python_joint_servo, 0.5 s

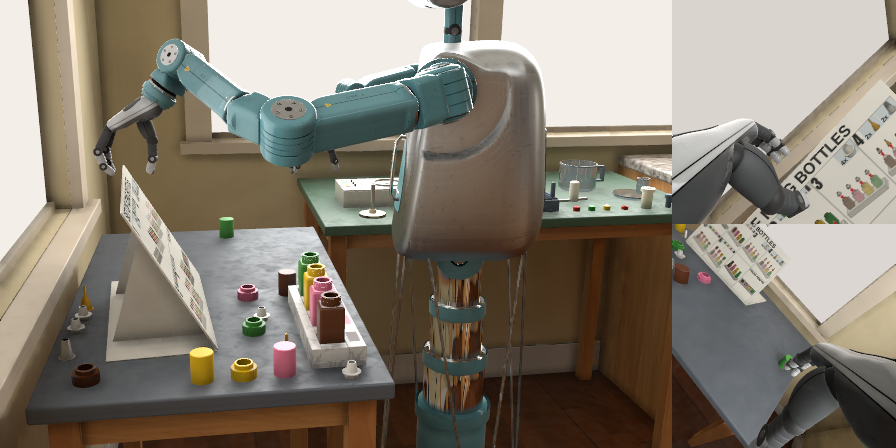R joints 79 88 -90 124 -104 42 -170, 400 -336 182, 0 0 -100, 87 50 0, 96, tips 15 -12 123, 21 106 124, 4 106 125. L joints 78 40 -54 81 45 -89 49, 617 313 300, 0 -1 -100, -94 -34 0, 56, tips 15 -11 124, 21 -82 126, 4 -82 125. Torso joints 405. Base. Camera -32 1660 588, 18 -95 -26, -98 -19 1
right.servo_j([1.386, 1.531, -1.564, 2.160, -1.824, 0.741, -2.963])
right.gripper.move(0.096)
right.move_thumb(0.015, -0.012, 0.123)
right.move_index(0.021, 0.106, 0.124)
right.move_middle(0.004, 0.106, 0.125)
left.servo_j([1.362, 0.700, -0.950, 1.422, 0.778, -1.553, 0.848])
left.gripper.move(0.056)
left.move_thumb(0.015, -0.011, 0.124)
left.move_index(0.021, -0.082, 0.126)
left.move_middle(0.004, -0.082, 0.125)
torso.move(0.405)
base.move(0.000, 0.000, 0.000)

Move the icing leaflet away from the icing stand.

right.servo_j([1.386, 1.532, -1.564, 2.160, -1.823, 0.740, -2.964])
left.servo_j([1.360, 0.663, -0.967, 1.378, 0.717, -1.567, 0.922])
